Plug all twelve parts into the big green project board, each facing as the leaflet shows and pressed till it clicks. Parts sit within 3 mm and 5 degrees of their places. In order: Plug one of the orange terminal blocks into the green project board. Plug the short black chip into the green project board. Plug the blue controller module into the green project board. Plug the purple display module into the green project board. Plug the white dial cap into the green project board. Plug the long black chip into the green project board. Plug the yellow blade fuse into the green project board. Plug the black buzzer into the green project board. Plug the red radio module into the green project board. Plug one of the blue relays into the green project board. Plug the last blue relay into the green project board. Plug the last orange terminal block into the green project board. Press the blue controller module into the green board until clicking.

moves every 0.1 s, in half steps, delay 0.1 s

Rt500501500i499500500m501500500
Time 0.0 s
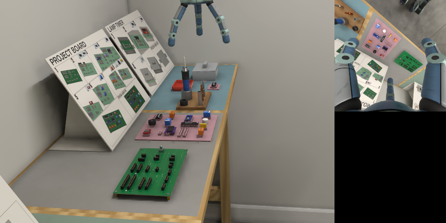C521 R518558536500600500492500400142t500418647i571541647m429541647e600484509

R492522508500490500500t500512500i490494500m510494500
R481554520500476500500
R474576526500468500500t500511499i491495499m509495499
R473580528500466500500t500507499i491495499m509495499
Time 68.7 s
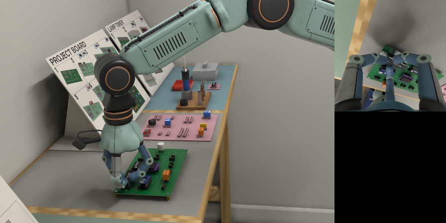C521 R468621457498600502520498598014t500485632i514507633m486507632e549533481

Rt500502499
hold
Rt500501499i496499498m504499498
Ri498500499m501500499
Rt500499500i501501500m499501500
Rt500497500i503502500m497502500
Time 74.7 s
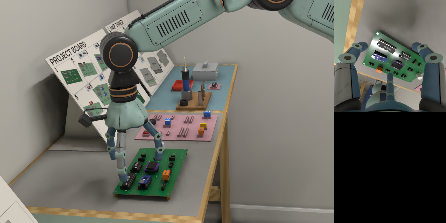C521 R472611465500600500520500598132t500425648i564537649m436537649e553524486

Ri507504498m493504498
hold
hold
R511500516500504500500t500508501i493496500m508496500
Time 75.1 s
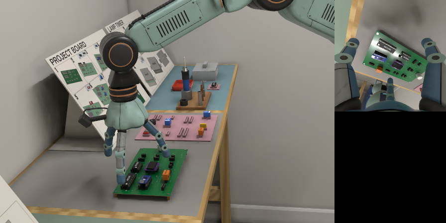C521 R472611465500600500520500598142t500418646i571541647m429541646e553524486

R522502533500508500500t500515500i489494500m511494500
R533500553500512500500t500512500i490494500m510494500
R544498567500516500500t500508499i491495499m509494499
R554496581500518500500t500505500i490494500m510494500
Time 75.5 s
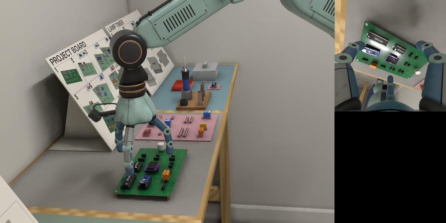C521 R477612474500600500527500596122t500432647i560535647m440535647e556518490

R557498586500518500500t500504500i490494500m510494500
R558500588500520500500t500505500i490494500m511494500
R557502586501520498500t500506500i490494500m510494500
R557500586501520498500t500508500i490494500m510494500
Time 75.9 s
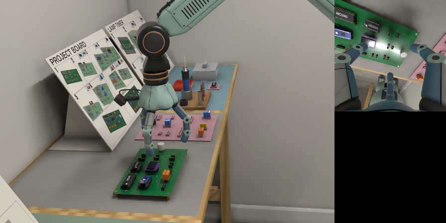C521 R490611492499600499541501591099t500438647i548528647m452527647e564507498

R555498586500520500500t500509500i490494500m511494500
R558500588500520500500t500509500i490494500m511494500
R560502587501520498500t500509500i490494500m511494500
R558502588501520498500t500508500i489494500m511494500
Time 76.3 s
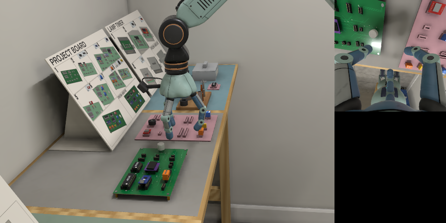C521 R502611511499600499554501584074t500448647i537521647m465520647e572499506

R557500586502520499500t500511500i489494500m511494500
R552506575502518499500t500512500i489494500m511494500
R544512562501514498500t500512500i489494500m511494500
R532518547501508498500t500513500i489494500m511494500
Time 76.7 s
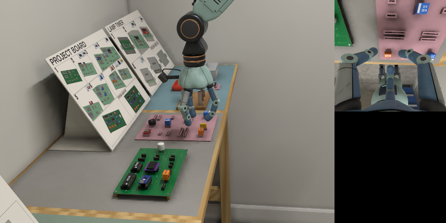C521 R514612529500600500565501576046t500461647i524514647m477513647e579495512

R519520532t500513500i495497500m505497500
R511516518t500513500i495497500m504497500
R506510507500500500500t500513500i497498500
R502504501t500503499i493496498m506496498
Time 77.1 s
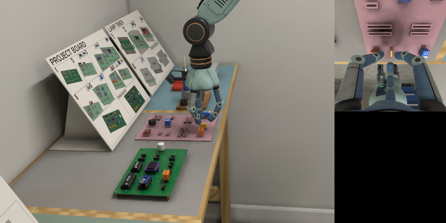C521 R518616535500600500567500574024t500477647i516510647m485509647e579495515

Rt500505500i498499500m501499500
hold
Rt500503500
Rm499501500
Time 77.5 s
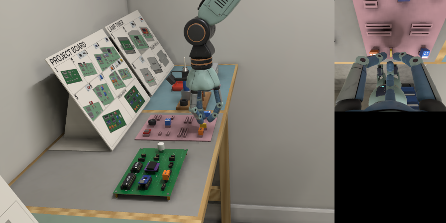C521 R518616535500600500567500574016t500484647i513508647m486508647e579495515

hold
R501502502
R499514504
R499526504
R501526502
R500520500
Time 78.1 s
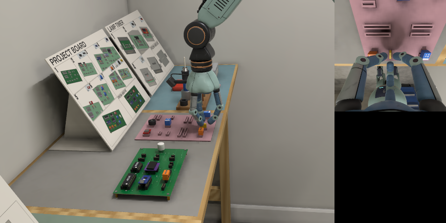C521 R518619535500600500567500574016t500484647i513508647m486508647e578496516

R500510500
R500504500
hold
hold
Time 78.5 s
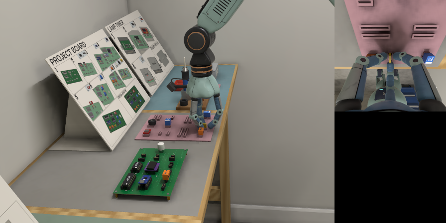C521 R518622536500600500567500574016t500484647i513508647m486508647e576497516

Rt500505500i495497500m504498500
hold
Rt500505500i495497499m504497500
Rt500505500i494497499m505497500
Rt500501500i499499500m505497500
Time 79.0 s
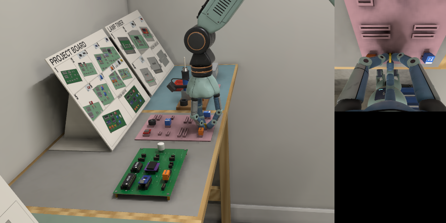C521 R518622536500600500567500574007t500489647i509505647m490506647e576497516

Rt500503498i495497497m504498497
Rt500506496i491494494m508495494
Rt500510494i487492491m512494491
Rm511494493
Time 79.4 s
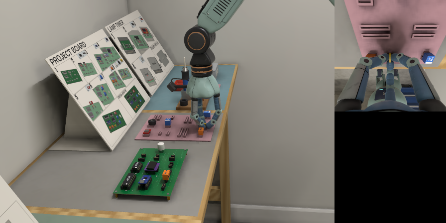C521 R518622536500600500567500574003t500490646i508505646m491505646e576497516

R502492499
R502482499
R502470499
R502462501t500509495i488492492
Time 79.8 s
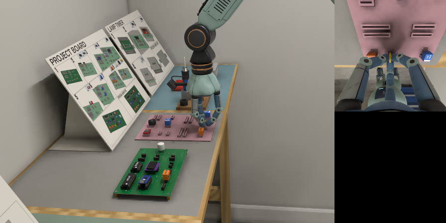C521 R519619535500600500567500574003t500490646i508505646m492505646e577496516

R501474502m511494493
hold
hold
hold
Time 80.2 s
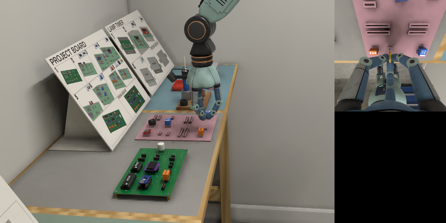C521 R519615536500600500567500574003t500490646i508504646m492505645e580494515

R493492483500488500500
R485484463500474500500
R478484442501460502500
R469490428501446502500
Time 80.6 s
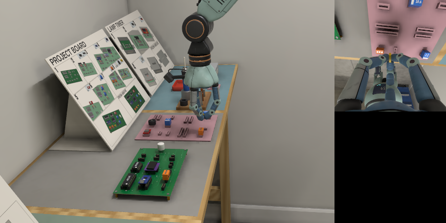C521 R516613528500600500553500585003t500490646i508504646m492505645e581494512

R466496416500436500500
R465502410500432500500
R464502406500432500500
R463502404498430501500
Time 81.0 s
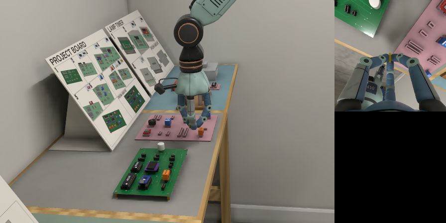C521 R509612512500600501512499599003t500490646i508504646m492505645e578495508

R463502404499430502500
R461500405499430502500
R462498407498430501500
R462500409498432501500
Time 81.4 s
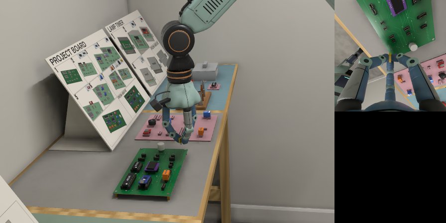C521 R501612491499600500460499592003t500490646i508504646m492505645e573499500

R469502419498440501500
R475504432499452502500
R480508450499472502500
R486514466498490501500t500510495i488491492m510494494
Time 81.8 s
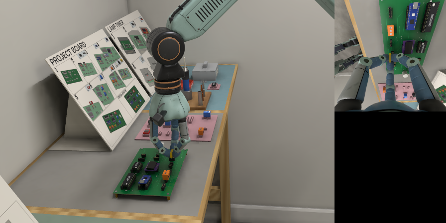C521 R494613474498600499427499568003t500490646i508504646m492505645e568504493

R491518484
R496520493
R499512496
R501506498
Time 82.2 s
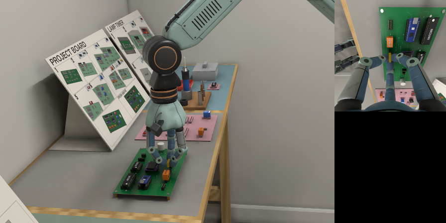C521 R493617471499600499425500567003t500490646i508504646m492504645e565507491

hold
R500502500
hold
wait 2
R501500502498500501500
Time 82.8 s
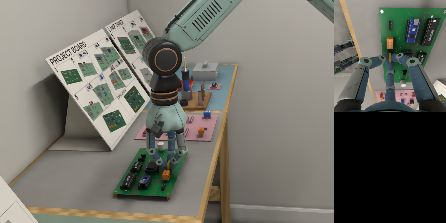C521 R493617471499600499426500567003t500490646i508504646m492504645e565507490

R501502502496500501500
R501504502496500501500
R498506501
R500506500
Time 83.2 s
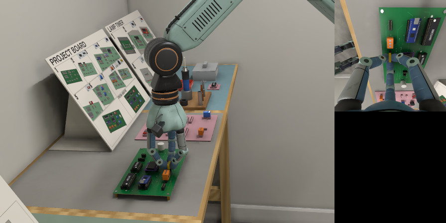C521 R493618471498600496426501567003t500490646i508504646m492504645e565507491

R500504500
R500502500
hold
R500502500
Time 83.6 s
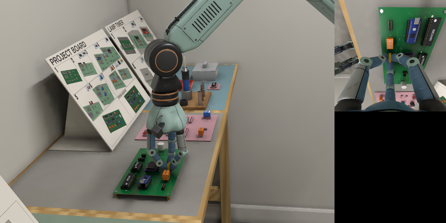C521 R493618471498600496426501567003t500490646i508504646m492504645e564507491

Rt501510495i488490492m509495495
Rt501511494i487489490m511494494
R500508500t501512493i486489489m512493493
R500514500t501512493
R500518500t501512494i486489490
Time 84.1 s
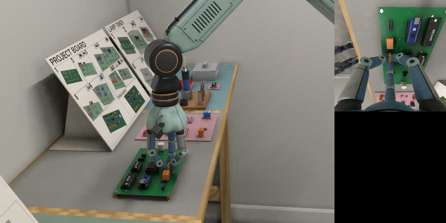C521 R493619471498600496426501567002t500490645i507504646m492504645e564508491

R500522500
R500520500
R500516500500502500500
R500510500
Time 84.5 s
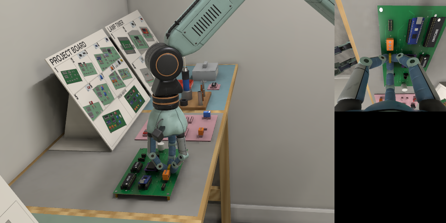C521 R493620471497600496426501567002t500491645i507504645m492504645e564508491

R500504500500500500500i485491490m514492491
R500504500
hold
hold
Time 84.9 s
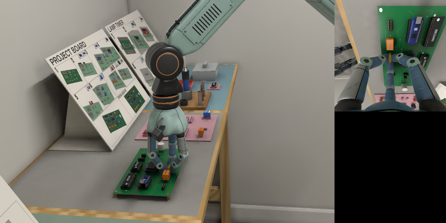C521 R493620471497600496426501567002t500490646i507505646m492504645e564508491

R500502500t500506497i492495496m507496496
R500500500t500499500i500499500m500499500
R500500500t500498500i502501500m498501500
R500498500t500496500i503502500m496502500
R500492500
R500484500
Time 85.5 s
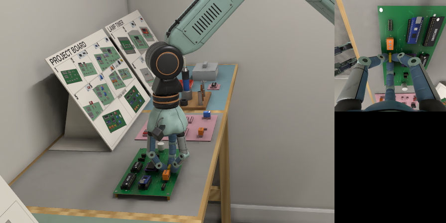C521 R493620471497600496426501567008t500487646i510506646m490506645e564508491

R500476500t500499500i502501500
R499472502t500498500i503501500m498501500
R497476518500496500500t500498501m498501501
R493484535500492500500m498501501
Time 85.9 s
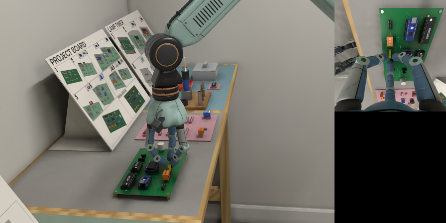C521 R493614472497600496426501567013t500485646i512507646m488507645e566506492

R489494559502488499500i501501501m499501501
R486498577502484499500
R485500589501482498500
R483502596501480498500
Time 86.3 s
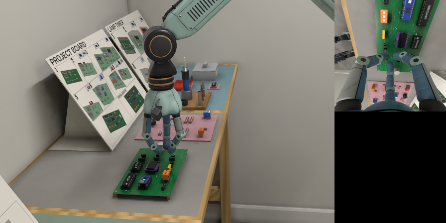C521 R490613488498600496418501558016t500484647i514508647m486508646e565506499

R483500596502480499500
R483498596502480501500
R483496596504480499500
R481496597504478499500
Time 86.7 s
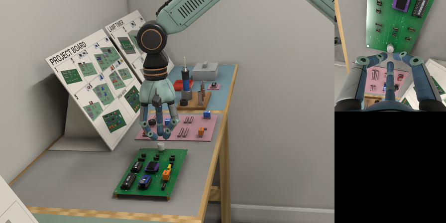C521 R486613509500600497410501544016t500484647i514508647m486508646e563508507

R481500597502480499500
R484502598502480499500
R484502600504480501500
R484502598504480501500
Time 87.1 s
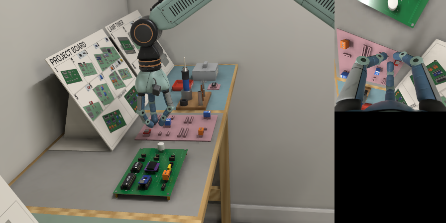C521 R483613528500600498405501532016t500484647i514508647m486508646e560512513

R485506587502482499500
R486510570502486499500
R489514551502492501500
R493514535
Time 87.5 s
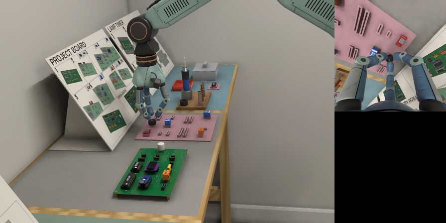C521 R480614546501600500402501520016t500484647i514508647m486508646e557518522

R497512519
R496506509
R499504504
hold
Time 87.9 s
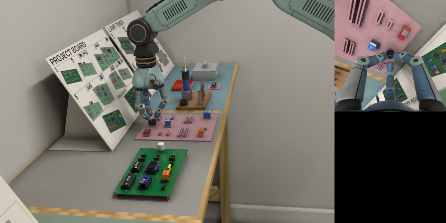C521 R479616550500600500402500519016t500484647i514508647m486508646e556521524

hold
hold
Rt500493500i506503500m494504500
hold
hold
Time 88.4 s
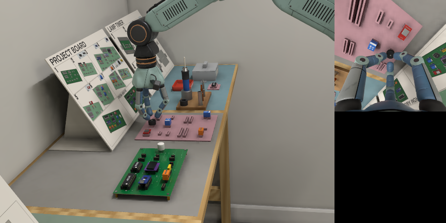C521 R479616550500600500402500520022t500481647i516509647m484509646e556521524

hold
hold
hold
R500508500
R500522500500502500500
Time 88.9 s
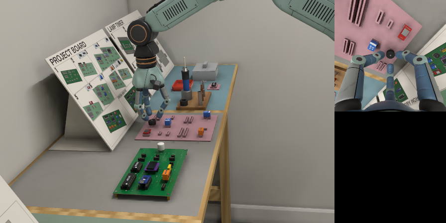C521 R479617550500600500402500520030t500477647i520511647m480512646e556521524

R502528499
R502524499
R500514500
hold
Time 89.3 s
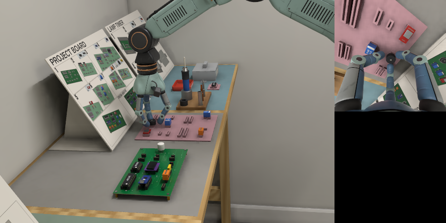C521 R480622550500600500402500520030t500477647i520511647m480512646e555523525

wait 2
Rt500505500i495497500m504497500
hold
Rt500505500i495497500
Rt500505500m504498500
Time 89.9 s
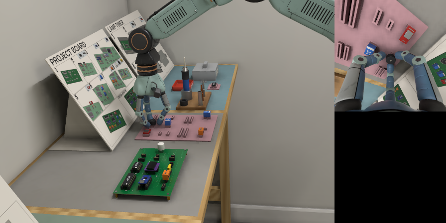C521 R480622550500600500402500520023t500480647i517510647m483510647e555523525

Rt500503500i499500499m504498500
Rt500501499i497498498m501500499
Rt500505497i491495496m506497497
Rt500508496i487492494m510494495
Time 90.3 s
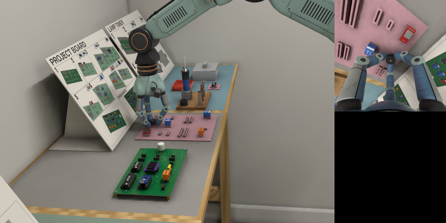C521 R480622550500600500402500520020t500482647i516509647m485509647e555523525

R500496500
R502490499
R502478499t500508497m509495495
R502466499
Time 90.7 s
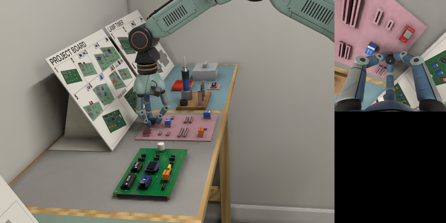C521 R480620550500600500402500520018t500483646i515508647m485508646e555522525

R500470500m510495495
R500484500
hold
hold
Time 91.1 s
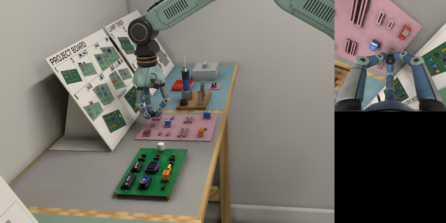C521 R480615550500600500402500520018t500483647i515508647m485508646e557520524

Ri490494495m509495496
R503496489
R507486473
R511482451
R516486431
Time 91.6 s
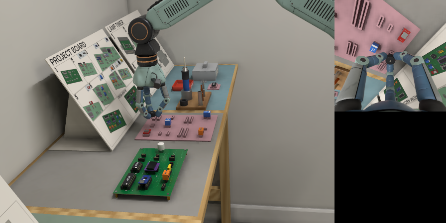C521 R481614546500600500402500520018t500483647i515509647m485508646e558516521

R518494414499500498500
R518498401
R517500398499498498500
R517498396
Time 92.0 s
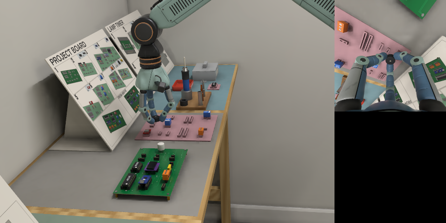C521 R485612526500600500402500520018t500483647i515509647m485508646e561510512

R519498395t500508496i489493494m510495494
R520502395i490493495m510495495
R520502395
R520498395
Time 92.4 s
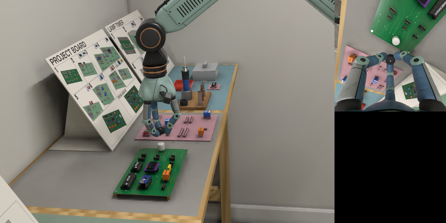C521 R489612504501600501402500520018t500483646i515508647m485508646e564507502

R518496401498498501500
R517502419
R514508438
R509514456499500498500
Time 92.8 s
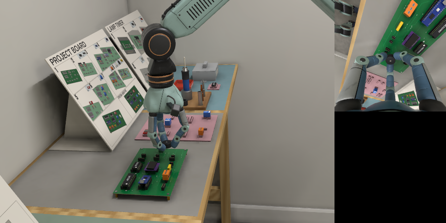C521 R493612484500600500402500519018t500483646i515508647m485508646e566505495

R505518474
R503520487
R501516496
R501508498
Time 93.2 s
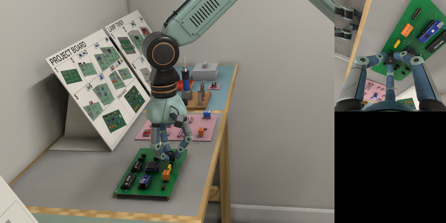C521 R494616479501600501402501519018t500483646i515508647m485508646e565507493

hold
R500502500
hold
hold
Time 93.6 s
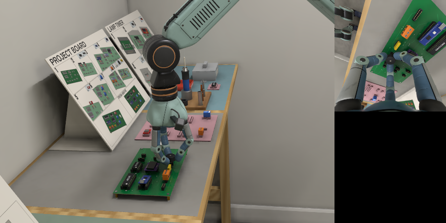C521 R494617478501600500402501519018t500483646i515508647m485508646e564507493

hold
R501500502499498502500
R501500502497498505500
R499502502
R498506501
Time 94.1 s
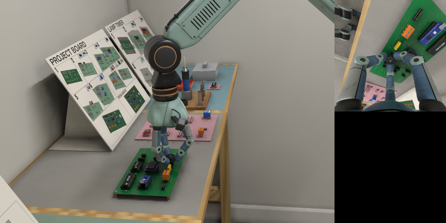C521 R494617478499600499402500518018t500483646i515508647m485508646e565506494

hold
R500504500
hold
hold
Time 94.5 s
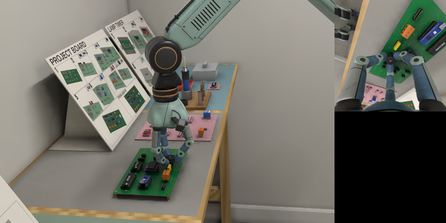C521 R494618479499600499402499518018t500484646i515508647m485508646e565507494

Ri488493494m511495495
Rt500510496i486492493m512494494
R500504500t500512495i484491491m515493492
R500508500t500512494i483490490m515492491
R502514499500502500500t500512494m516492491
R502520499
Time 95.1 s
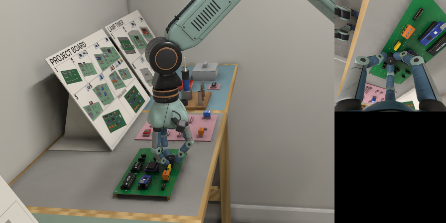C521 R494619478499600499402499518017t500484646i515508647m486508645e565507494

R500524500
R500520500
hold
R500512500i482490490m515492492
